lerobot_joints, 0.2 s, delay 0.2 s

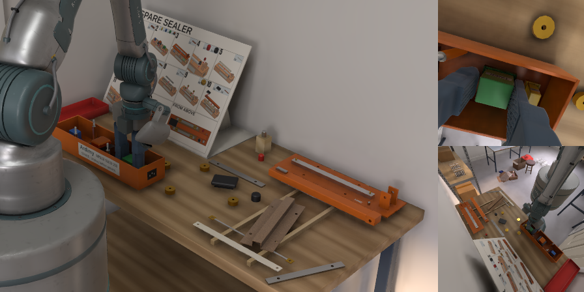R joints -29 45 121 1 14 -160, 419 217 37, 0 0 -100, 15 -99 0, 40. Torso joints 255. Base. Camera -418 -1043 895, 58 67 -47, 77 -64 4
{"j1.pos": -29.1, "j2.pos": 44.9, "j3.pos": 121.1, "j4.pos": 0.7, "j5.pos": 14.0, "j6.pos": -160.0, "grip.pos": 44, "t1.pos": 255.0, "forward.pos": 0.0, "left.pos": 0.0, "turn_left.pos": 0.0}

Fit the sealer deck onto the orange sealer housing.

{"j1.pos": -29.2, "j2.pos": 41.4, "j3.pos": 122.0, "j4.pos": 0.6, "j5.pos": 16.5, "j6.pos": -159.9, "grip.pos": 44, "t1.pos": 255.0, "forward.pos": 0.0, "left.pos": 0.0, "turn_left.pos": 0.0}
